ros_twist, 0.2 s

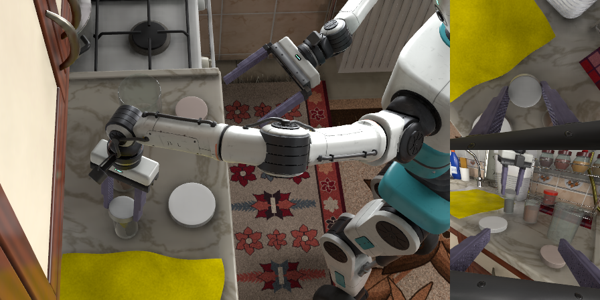R 388 287 1039, 26 93 -26, 96 -26 0, 128. L 405 666 1033, -6 20 -98, 96 29 0, 59. Camera -156 1067 2478, 30 -39 -87, -75 -66 4

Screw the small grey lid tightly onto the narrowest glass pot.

right_twist: {linear: {x: 0.000, y: 0.000, z: 0.000}, angular: {x: 0.00, y: 0.00, z: 0.00}}
right_gripper: {position: 0.128}
left_twist: {linear: {x: -0.005, y: 0.008, z: -0.010}, angular: {x: -0.39, y: -0.12, z: 0.00}}
left_gripper: {position: 0.049}
